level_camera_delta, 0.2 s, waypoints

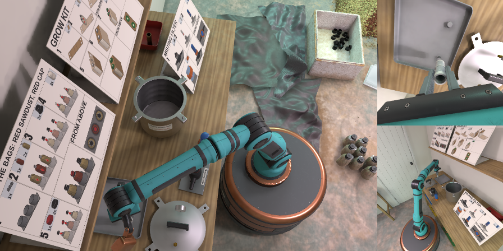R -209 1424 315, 0 100 0, 93 0 37, 26. Base. Camera 1546, 2 89 45, 100 -2 0

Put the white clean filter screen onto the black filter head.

R534438527500491500492 B500500500
